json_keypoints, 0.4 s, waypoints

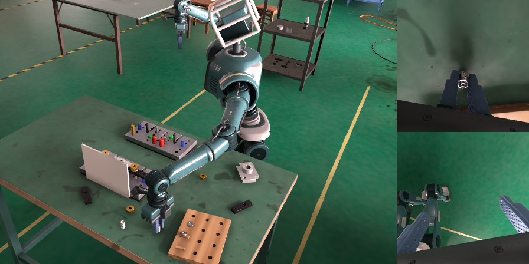R 269 -419 266, 0 0 -100, 0 -100 0, 110. L 387 702 20, 0 0 -100, -67 -74 0, 15. Base. Camera 375 1558 1003, -10 -82 -56, -99 9 5
{"right": {"points": [269.2, -419.2, 386.2, 269.1, -354.2, 266.2, 269.1, -484.2, 266.2]}, "left": {"points": [387.3, 702.1, 140.5, 375.1, 689.3, 20.5, 398.3, 715.2, 20.4]}, "base": [0.0, 0.0, 0.000]}

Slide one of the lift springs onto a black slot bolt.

{"left": {"points": [420.2, 601.8, 242.4, 412.6, 594.7, 122.4, 426.4, 609.2, 122.4]}, "base": [0.1, 0.0, 0.000]}
